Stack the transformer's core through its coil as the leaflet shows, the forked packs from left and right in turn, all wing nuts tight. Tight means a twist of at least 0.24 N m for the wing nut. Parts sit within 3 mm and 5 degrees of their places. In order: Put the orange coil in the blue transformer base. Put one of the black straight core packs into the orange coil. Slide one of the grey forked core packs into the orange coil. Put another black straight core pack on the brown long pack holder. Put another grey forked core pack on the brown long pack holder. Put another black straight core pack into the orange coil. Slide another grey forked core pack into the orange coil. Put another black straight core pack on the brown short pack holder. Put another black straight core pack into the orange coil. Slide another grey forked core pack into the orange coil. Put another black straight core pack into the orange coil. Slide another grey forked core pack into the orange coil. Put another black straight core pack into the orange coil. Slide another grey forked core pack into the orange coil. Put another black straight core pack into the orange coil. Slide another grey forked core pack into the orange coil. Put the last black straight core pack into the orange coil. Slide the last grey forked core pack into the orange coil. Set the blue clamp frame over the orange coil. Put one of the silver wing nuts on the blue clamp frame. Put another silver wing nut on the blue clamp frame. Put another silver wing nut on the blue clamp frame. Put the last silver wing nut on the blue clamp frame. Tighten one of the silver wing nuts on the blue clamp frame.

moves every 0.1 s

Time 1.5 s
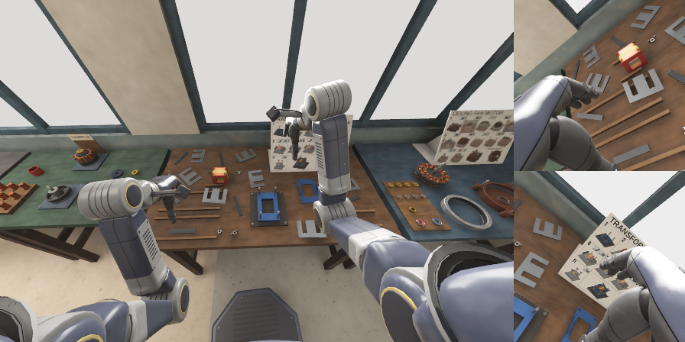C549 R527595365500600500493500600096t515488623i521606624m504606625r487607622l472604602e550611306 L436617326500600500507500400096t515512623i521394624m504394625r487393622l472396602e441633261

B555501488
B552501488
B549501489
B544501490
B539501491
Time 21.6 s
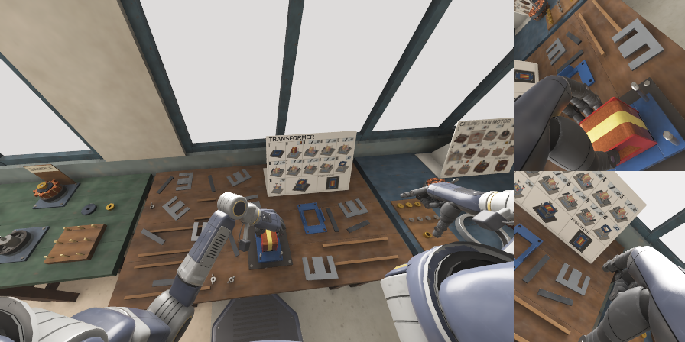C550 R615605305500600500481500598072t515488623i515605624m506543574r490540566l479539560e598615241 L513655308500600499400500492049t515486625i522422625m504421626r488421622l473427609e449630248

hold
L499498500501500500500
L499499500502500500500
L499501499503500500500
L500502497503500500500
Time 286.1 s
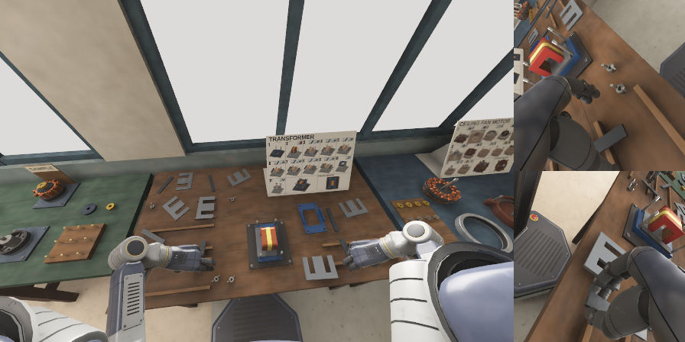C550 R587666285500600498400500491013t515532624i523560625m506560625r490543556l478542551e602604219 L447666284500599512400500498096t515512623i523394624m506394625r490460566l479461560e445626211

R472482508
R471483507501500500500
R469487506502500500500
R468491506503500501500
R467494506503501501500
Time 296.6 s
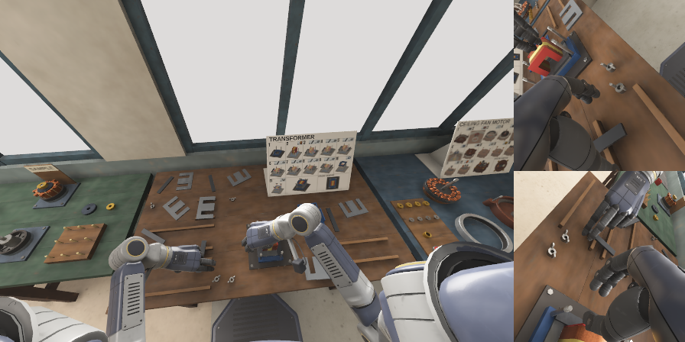C550 R503649295496600507400497493026t515526624i523567625m507567625r490541567l479539560e574627241 L448666284500599512400500498096t515512623i523394624m506394625r490460566l479461560e445626211

Rt499487502i498515503m498487490
Rt499474501i495528501m499476471
Rt500467499i495530498m500481462
Rt500474497i494523496m501491463
Rt501486497m501498480
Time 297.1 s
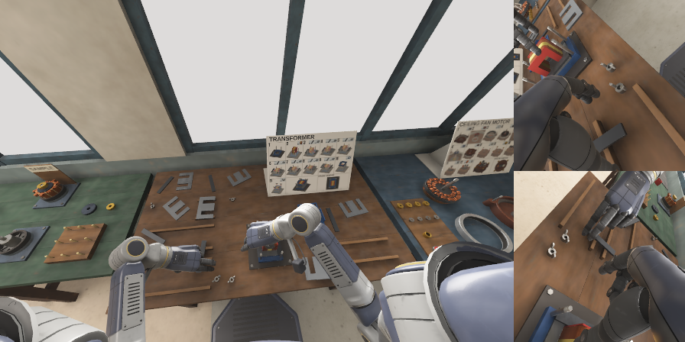C550 R503649295496600507400497493065t515493624i518602625m506544585r490541567l479539560e574627241 L448666284500599512400500498096t515512623i523394624m506394625r490460566l479461560e445626211

Rm501498492
Ri499502499m500500496
hold
R502501499500501500500t500508501i499496501
R509500499500508501500t500516501i500488501
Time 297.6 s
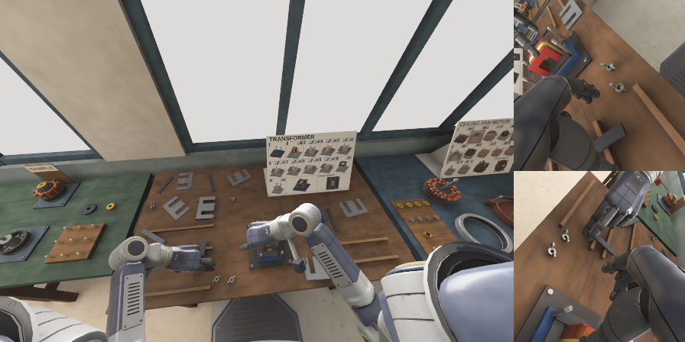C550 R503650295496600507400497494068t515490623i515602625m506544574r490541567l479539560e575627241 L448666284500599512400500498096t515512623i523394624m506394625r490460566l479461560e445626211

R517499500499515501500t500515501i500489500
R522499500498519500500t500512500i500492499e530486488
R521499500499519500500i500493499
R520500500499519500500t500505500
R521500500499519500500t500504500
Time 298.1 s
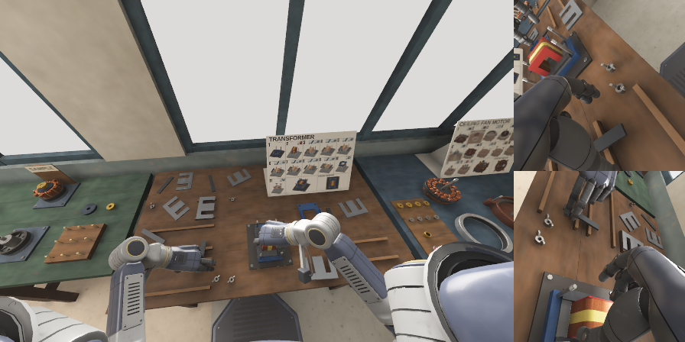C550 R513649296498600506404497527042t515508624i515586625m506544574r490541567l479539560e589620233 L447666284500599512400500499096t515512623i523394624m506394625r490460566l479461560e445626211

R520500500499519500500t500511499i500491500m500500498r500500498l500500498
R521502499498518500500t499500500i500499500m501500500r500500499l500500499
R521502499498518500500t500498500
R521502499499519500500m500500501r500500501l500500501
R520501499499519500500
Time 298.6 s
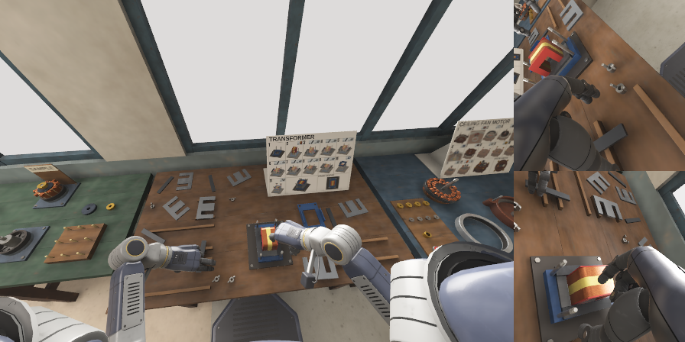C550 R525648296499600503419497559038t515510624i515584625m507544574r490540566l478539559e594613221 L448666284500599512400500498096t515512623i523394624m506394625r490460566l479461560e445626211

R520501500499519500500t500499500
R520501500499519500500
R521501500499518500500t500505500i500495500
R521501500498518500500
R519502500498519500500i500495500
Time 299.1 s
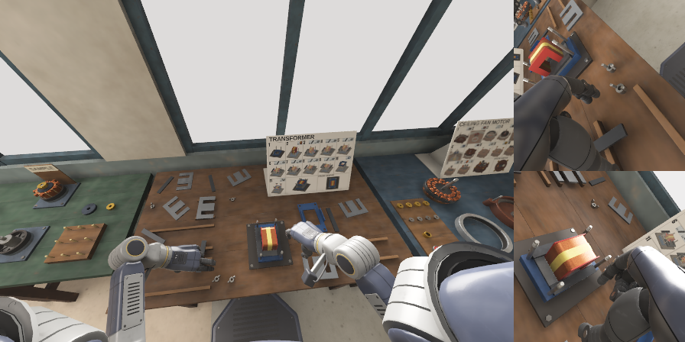C550 R537647296500600501445499584034t515513624i515580625m506544574r490540566l478539560e591607208 L448666284500599512400500498096t515512623i523394624m506394625r490460566l479461560e445626211

R515505497499519500500t500504500i500495500
R512507495500519499500i500495500
R511508495500518499500t500503500
R510508496500518500500t500501500i500499500
R510509496500519500500t500506499i500494499m500500499r500500499l501500499
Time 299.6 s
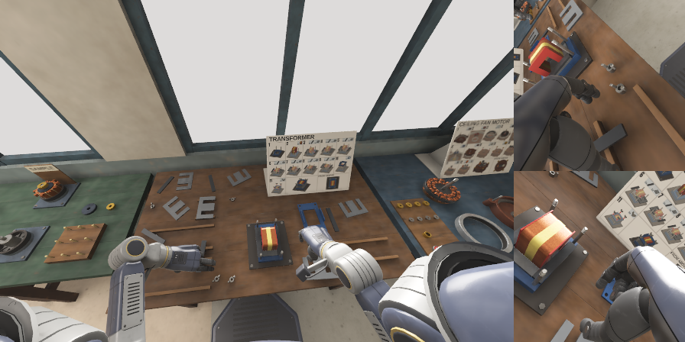C550 R544649294500600500479500598027t515517624i515575625m506544574r490540566l478539560e582604198 L448666284500599512400500499096t515512623i523394624m506394625r490460566l479461560e445626211

R510509495500519500500t500502500i500499500m500500501r500499500l501500500
R511509495500519500500t500506499i500494499m500500499r500500499e479495486
R511509495500519500500t500499501i500502501m500500501r500500501e479496489
R510508495500519500500
R510507495500518499500
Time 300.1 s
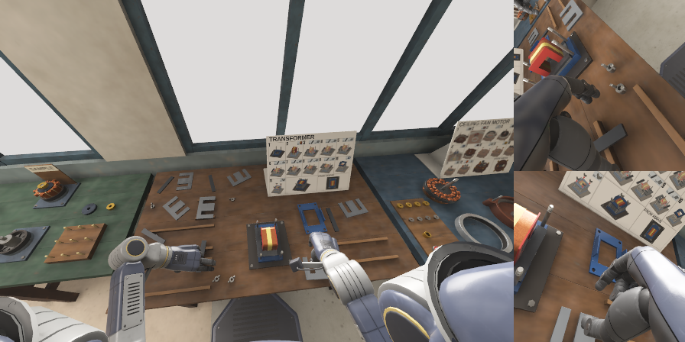C550 R550652292500600500515500599023t515520624i516573625m506543574r490540566l479539559e569602190 L448666284500599512400500499096t515512623i523394624m506394625r490460566l479461560e445626211

R510508495500518499500t500499500
R511508495500519500500r500500499
R511508495500519500500
R511507495500519500500
R511508495500519500500
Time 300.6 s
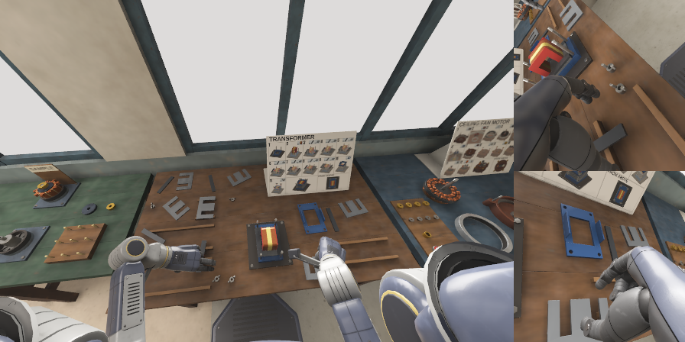C550 R556654289500600500549500587024t515519624i516574626m506544575r490540566l479539560e555602188 L448666284500599512400500498096t515512623i523394624m506394625r490460566l479461560e445626211

R510508495500518500500
R510508495500518500500
R509509495501519500500
R506511496503519499500
R503512496504518498500e485501503
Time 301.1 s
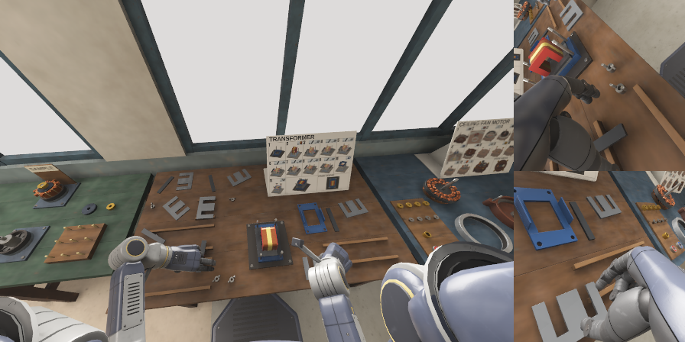C550 R560658287501600503577498564025t515519624i516574626m506544575r490540566l479539560e543603189 L448666284500599512400500498096t515512623i523394624m506394625r490460566l479461560e445626211

R502513497505518498500
R502513497505518498500
R501513497505518498500e497507506
R500513497506517498500e502509507
R501513496506518498500e499509508
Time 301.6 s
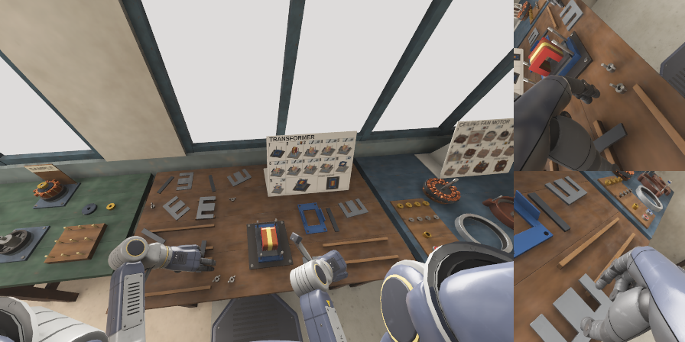C550 R561663286507599511593489534025t515519624i516574626m506544575r490540566l479539560e539605192 L448666284500599512400500499096t515512623i523394624m506394625r490460566l479461560e445627211

R501513496505518499500e496509510
R501513496505518499500e497510511
R501513497505517498500e498510511
R501509498503510499500
hold
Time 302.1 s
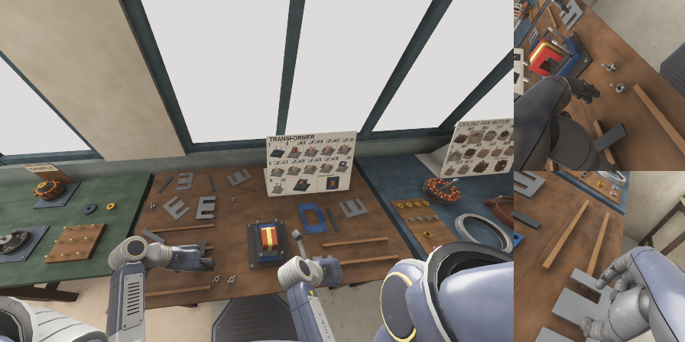C550 R562668284514597517599485504025t515519624i516574626m506544575r490540566l479539560e538610197 L448666284500599512400500498096t515512623i523394624m506394625r490460566l479461560e445626211

hold
hold
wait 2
R500505500
hold
hold
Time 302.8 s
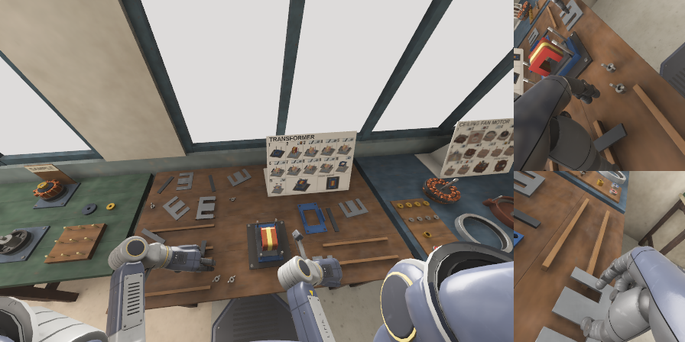C550 R562669284514598517599485504025t515519624i516574626m506544575r490540566l479539560e538610198 L448666284500599512400500498096t515512623i523394624m506394625r490460566l479461560e445626211

hold
R500505500
R499506500499501501500
R499507500
R499507500500500501500
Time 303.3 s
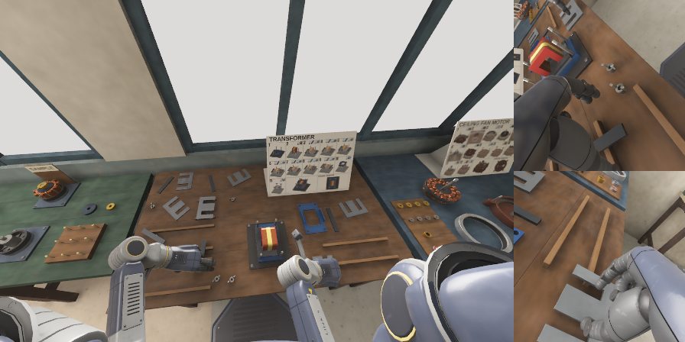C550 R561670284513598516599486503025t515519624i516574626m506544575r490540566l479539560e537610198 L448666284500599512400500498096t515512623i523394624m506394625r490460566l479461560e445626211

R499508499500500501500
R499508499499500502500
R500507500
R500506500
hold
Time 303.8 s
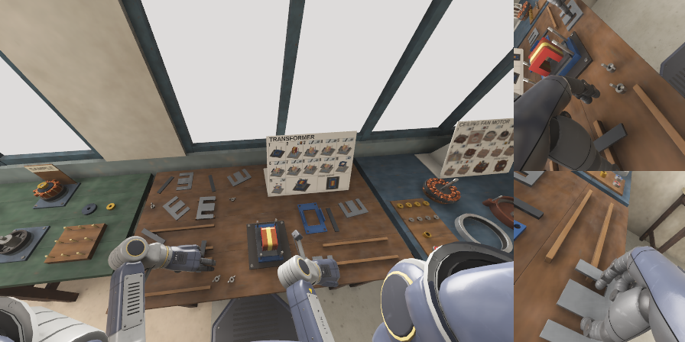C550 R561672284511598515599488503025t515519624i516574626m506544575r490540566l479539560e537611199 L448666284500599512400500498096t515512623i523394624m506394625r490460566l479461560e445626211

hold
hold
Re504502500
Re511504501
Re516505502
R501503499e517505502
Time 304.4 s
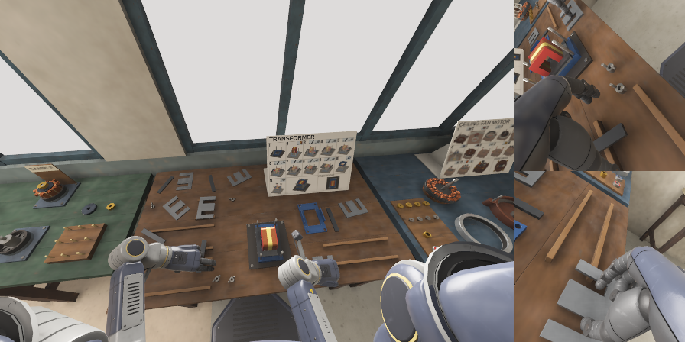C550 R561672284511598515599488503025t515519624i516574626m506544575r490540566l479539560e541612199 L448666284500599512400500498096t515512623i523394624m506394625r490460566l479461560e445626211

R501504499e511504502
R500505500
R500506500
R501506500
R501506499
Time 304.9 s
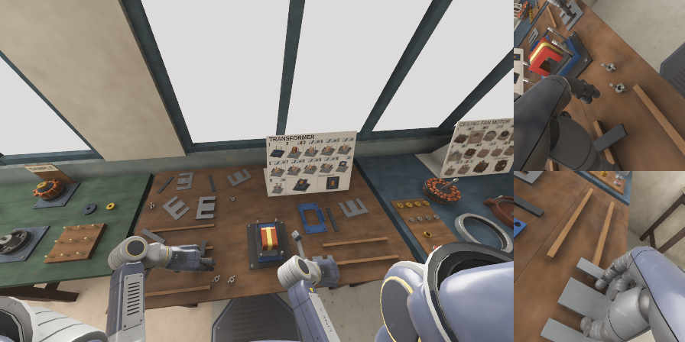C550 R561673284511598515599488503025t515519624i516574626m506544575r490540566l479539560e544613200 L448666284500599512400500498096t515512623i523394624m506394625r490460566l479461560e445626211

R501507499
R501507499
R501507500
R501507500
R501506500
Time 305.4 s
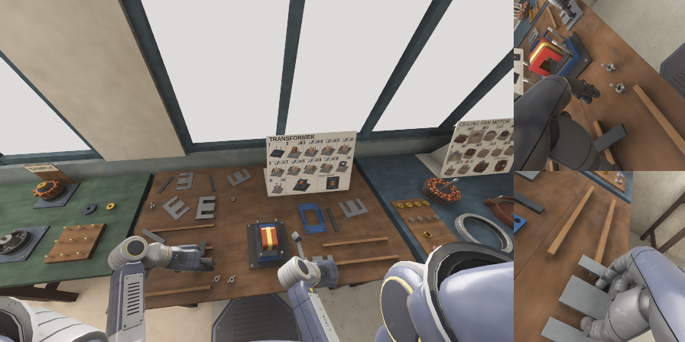C550 R561676284511598515599488503024t515519624i516574626m506544575r490540566l479539560e544613200 L448666284500599512400500498096t515512623i523394624m506394625r490460566l479461560e445626211

hold
R500501499 L500501500
Rt500501500
hold
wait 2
L501503499
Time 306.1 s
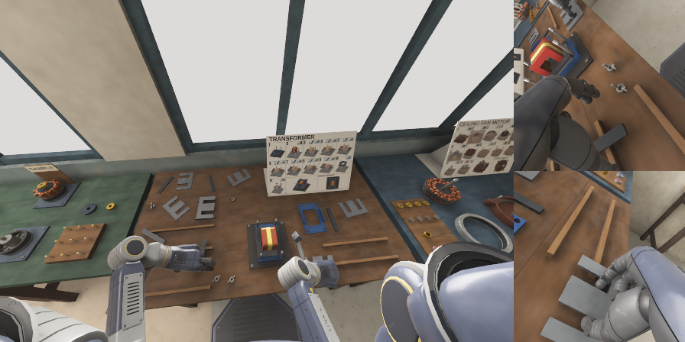C550 R561675284511598515599488503024t515520624i516574626m506544575r490540566l479539560e544613200 L448665284500599512400500498096t515512623i523394624m506394625r490460566l479461560e445626212

hold
R500504500
hold
R501504500
R501505500
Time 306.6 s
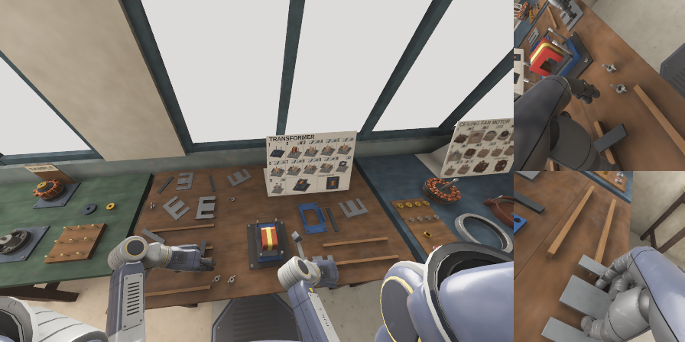C550 R561676284511598515599488503024t515520624i516574626m506544575r490540566l479539560e544613200 L448665284500599512400500499096t515512623i523394624m506394625r490460566l479461560e445626211

hold
hold
Rt500499500
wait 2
R500499500t501499500
R500496500
R499493500501499500500
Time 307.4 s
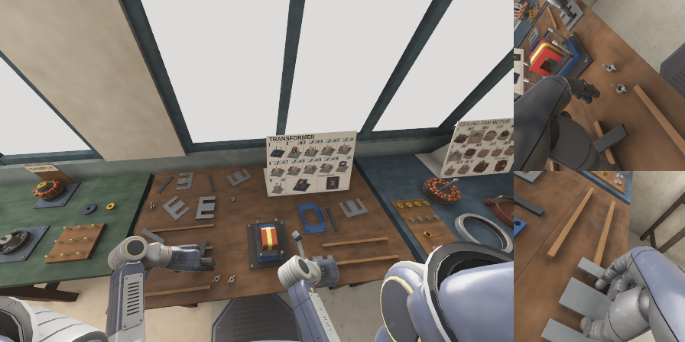C550 R561674284511598515599488503024t515519624i516574626m506544575r490540566l479539560e544613200 L448665284500599512400500498096t515512623i523394624m506394625r490460566l479461560e445626211

R498491500502499500500
R498489500503499500500
R498490501504499500500
R498494501503500499500
R498497501502500499500
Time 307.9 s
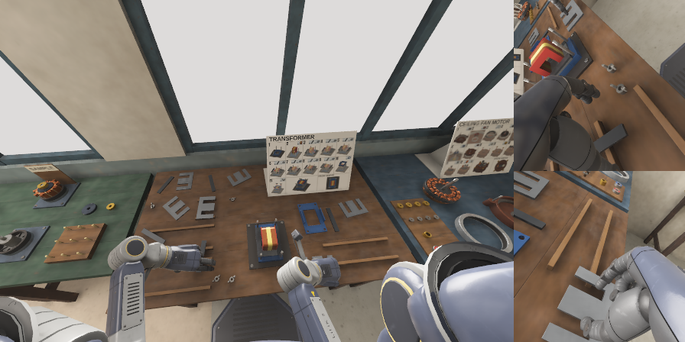C550 R560668285512597521599487504025t515519624i516574626m506544575r490540566l479539560e545612198 L448665284500599512400500498096t515512623i523394624m506394625r490460566l479461560e445626211

R499500501
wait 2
Rt499500500i499502500
Rt499493501i499510501
Rt499482502i499521501
Rt500473500i500525499
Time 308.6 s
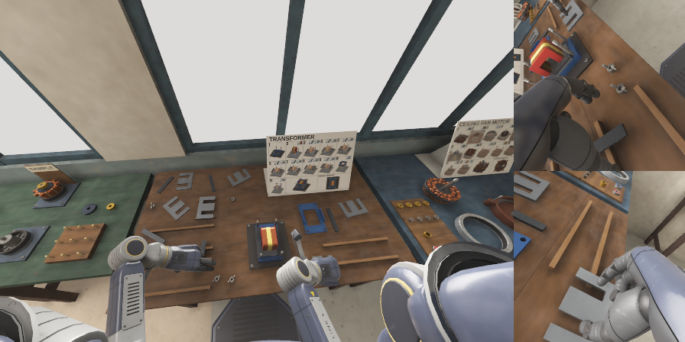C550 R560667285512597521599487504038t514512626i514585627m506544575r490540566l479539560e545612198 L448665284500599512400500498096t515512623i523394624m506394625r490460566l479461560e445626211

Rt501476497i501521496
Ri501511497
hold
hold
hold
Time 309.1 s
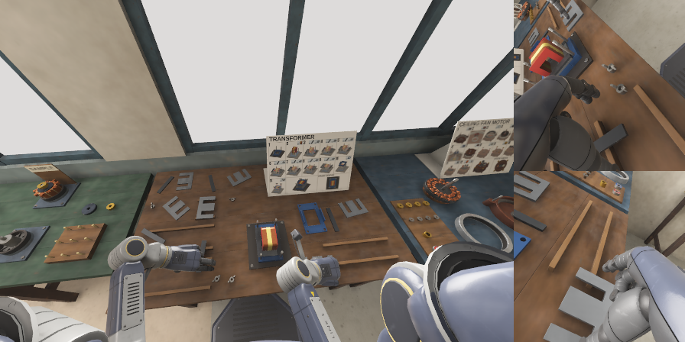C550 R560667285512597521599487504072t515488623i515605624m506544575r490540566l479539560e545612198 L448665284500599512400500498096t515512623i523394624m506394625r490460566l479461560e445626211

hold
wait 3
R501505499t500510501i500496501
R501507499t500516501i500489502
R502509499501500500500t500516497i500488501
R502510500t500514490i500487495
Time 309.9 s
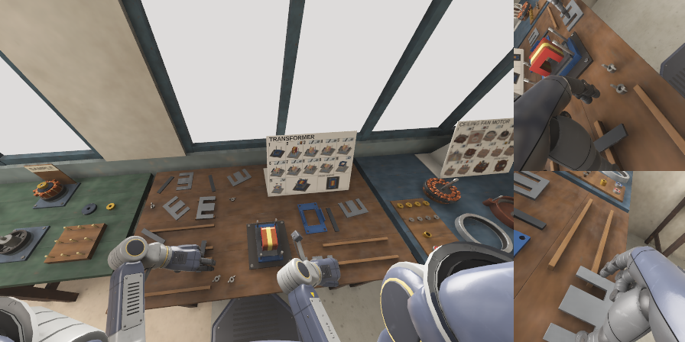C550 R560669285512597522599487504049t515505622i515593625m506544575r490540566l479539560e545611198 L448665284500599512400500498096t515512623i523394624m506394625r490460566l479461560e445626211

R501511500t501513484i500489491
R501511500t501510486i501487483
R502510500t500509492i501489487
R502510499t500504497i501491492
R501510499t500504499i500497498
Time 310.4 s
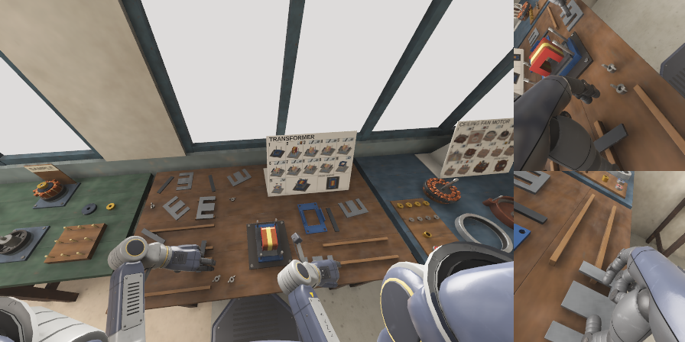C550 R561673285512597522599487504025t516519607i517575608m506544575r490540566l479539560e545612198 L448665284500599512400500498096t515512623i523394624m506394625r490460566l479461560e445626211

R501509499t500500499
R501507500t500503499i500496499m500500498r500500499l500500499
R501505500t500501500i500499500m500500499r499500500l499500500
R501504500t500502500i501496499l500500499
Rt500500501i500501500m500500501r500500501l500500501
hold
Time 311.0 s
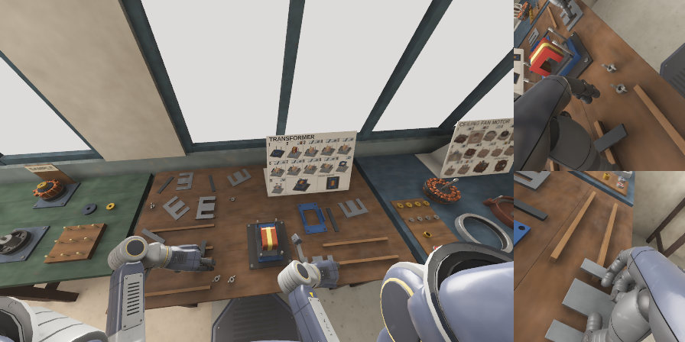C550 R561675285512597522599487504021t516521606i517572607m506544574r490540566l478539559e545612198 L448665284500599512400500498096t515512623i523394624m506394625r490460566l479461560e445626211

hold
R500504499
R501505499
R501505499500500501500
R501506500
R501507500
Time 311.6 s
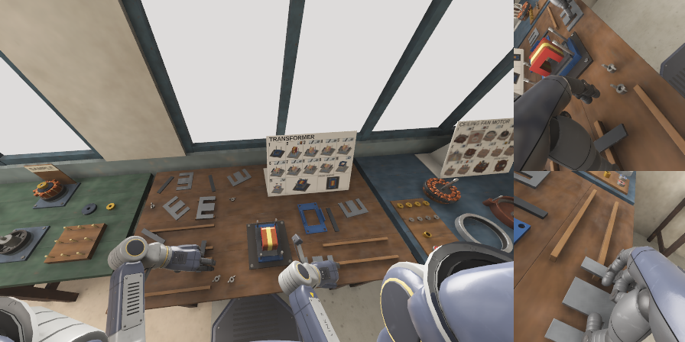C550 R561676285511597522599488504022t516521607i517573607m506544574r490540566l478539560e545612198 L448665284500599512400500498096t515512623i523394624m506394625r490460566l479461560e445626211

R501507500501500500500
R501507499
R501506499
R501505499
R500505500
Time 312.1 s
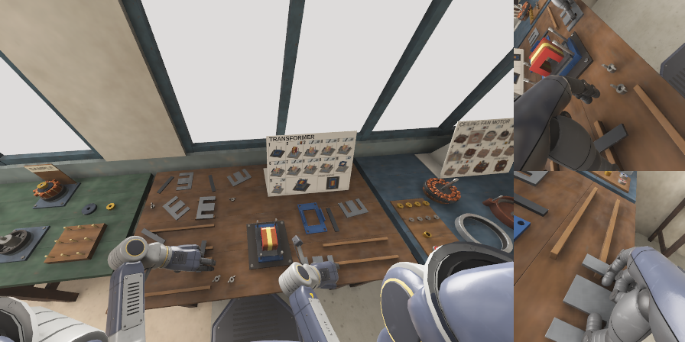C550 R562678285511597523599488504022t516521607i517573607m506544574r490540566l478539560e545612198 L448665284500599512400500498096t515512623i523394624m506394625r490460566l479461560e445626211

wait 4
R501504499
R501505500
hold
R500505500
hold
Ri500500501
Rt500499500
hold
hold
Rt501505500i501495500
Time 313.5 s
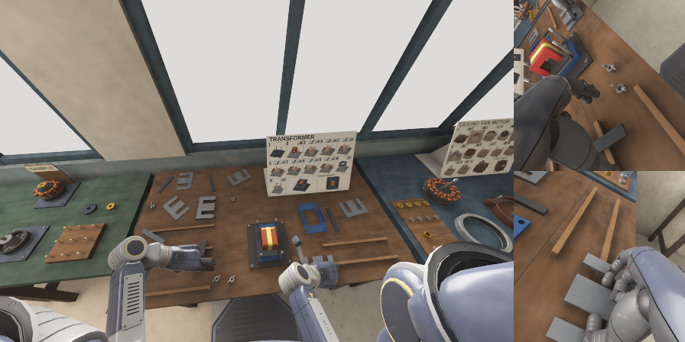C550 R562679285511597523599487504022t516521606i517573608m506544574r490540566l478539560e546613199 L448665284500599512400500498096t515512623i523394624m506394625r490460566l479461560e445626211

hold
R500504500i500495500
Rt500501499i500498499r500500499
Rt500504498i500495497m500500498r500500497l501500498
Rt500508497i501492496m500500497
Rt501509498m500500497r500500497l501500497
R501504499i502491497m500500497r500500497l501500497
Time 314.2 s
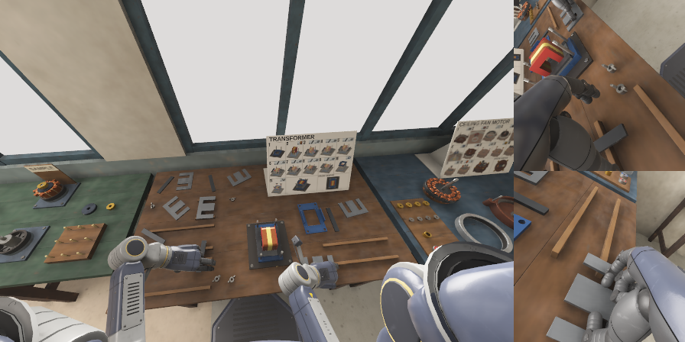C550 R562679285511597523599487504020t517522606i517571607m506544572r490540564l479539558e545613199 L448665284500599512400500498096t515512623i523394624m506394625r490460566l479461560e445626211

Rm500500497r500500497
Rm500500497r500500497l500500498
Ri501491497m500500497r500500497l500500498
R501501500
Rt500509497m500500497r500501497l500501498
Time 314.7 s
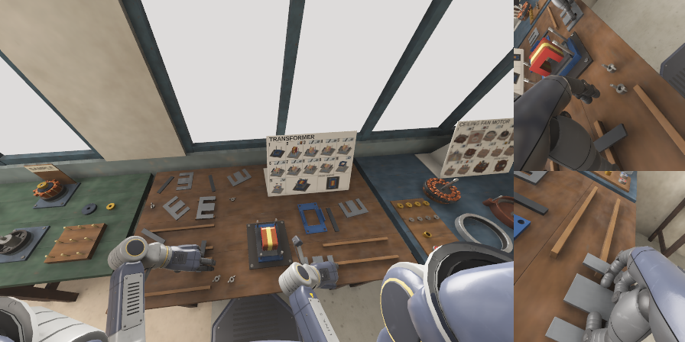C550 R562678285511597523599488504020t517522607i517570608m506544567r490540559l479539554e545612199 L448665284500599512400500498096t515512623i523394624m506394625r490460566l479461560e445626211

R500500500t500508497i501493497m500500497l500501498
R500498499t500509497i501492497m500500497
R500497499t500508497i501493497m500501498r499501499l500501499
Rt500509497i501492497m500501498l500501499
Ri501491497r500501499
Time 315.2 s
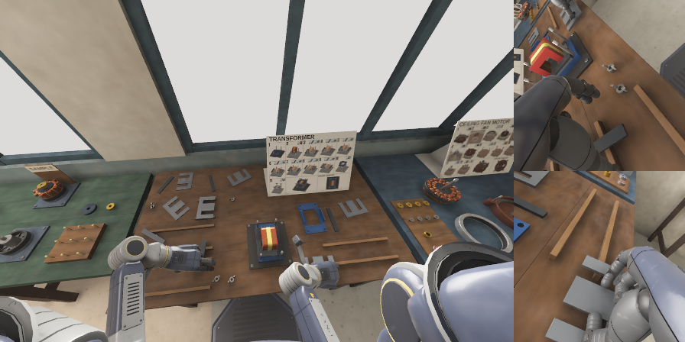C550 R562677285511597523599488504020t517522607i517570608m506545563r490541557l478541552e545612198 L448665284500599512400500498096t515512623i523394624m506394625r490460566l479461560e445626211

Rr500502499l500501499
hold
R500502500500500501500
R500500501501498504500
R500498501501496507500
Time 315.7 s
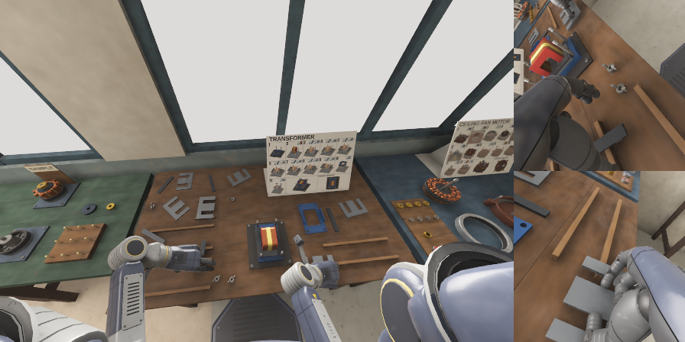C550 R561676285507597524599492506020t516522607i517570608m506545563r490543556l478542551e546611197 L448665284500599512400500498096t515512623i523394624m506394625r490460566l479461560e445626211

R500497501502494508500
R500498501502494508500
R500498501501496506500
R500499500501498503500
R500501500
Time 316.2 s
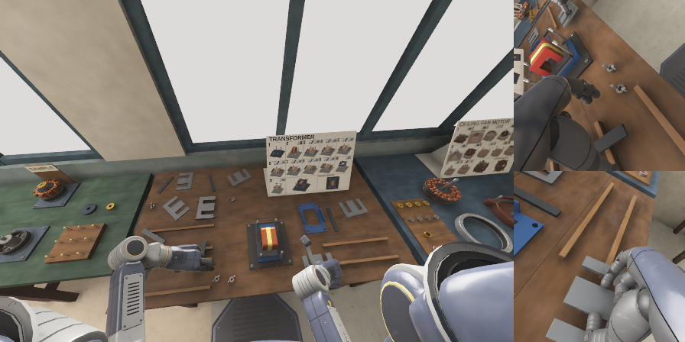C550 R561674286495596526599502514020t516522607i517570608m506545563r490543556l478542551e547608193 L448665284500599512400500498096t515512623i523394624m506394625r490460566l479461560e445626211

hold
hold
hold
R500502502500496500500
R499502505500491500500
R498501508501487501500
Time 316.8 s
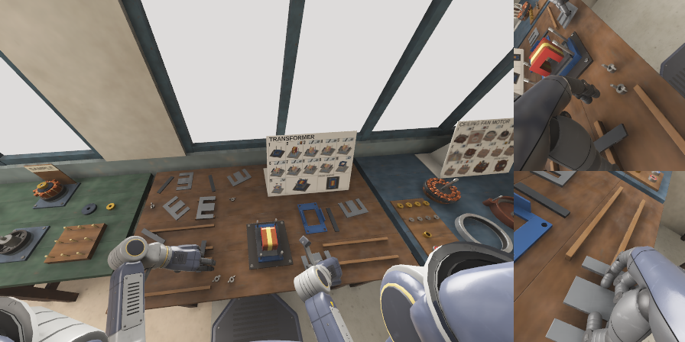C550 R560674288492596526597502522020t516522607i517570608m506545563r490543556l478542551e549608193 L448665284500599512400500498096t515512623i523394624m506394625r490460566l479461560e445626211

R497500509502484501500
R497500510502483500500
R497501510501484500500
R497500511501484501500
R496500511502483501500
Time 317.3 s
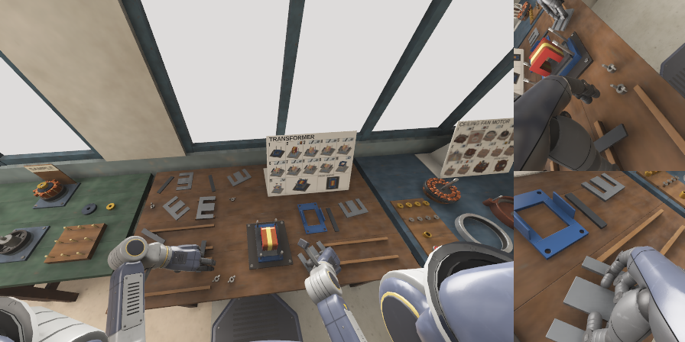C550 R558673294483595524585502552020t516522607i517570608m506545562r490543556l478542551e557607192 L448665284500599512400500498096t515512623i523394624m506394625r490460566l479461560e445626211

R496500510502483501500
R497501509501484500500
R497500510501484500500
R497500511502483501500
R496499511502483501500e531499509
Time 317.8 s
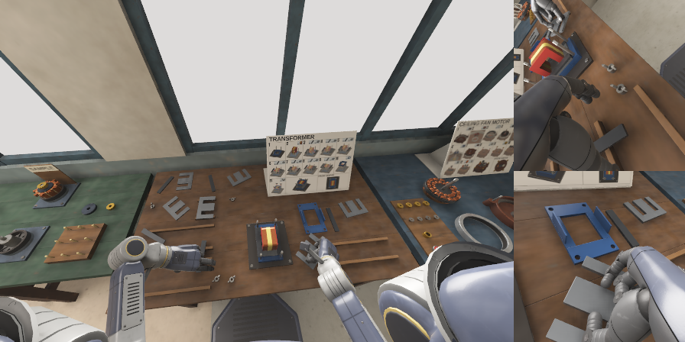C550 R556673300474595520564502576020t516522607i517570608m506545563r490543556l478542551e569607195 L448665284500599512400500498096t515512623i523394624m506394625r490460566l479461560e445626211

R496500510501484500500e532499512
R494500509501484500500
R492501508501484501500
R490501508500483500500
R489500509500483500500
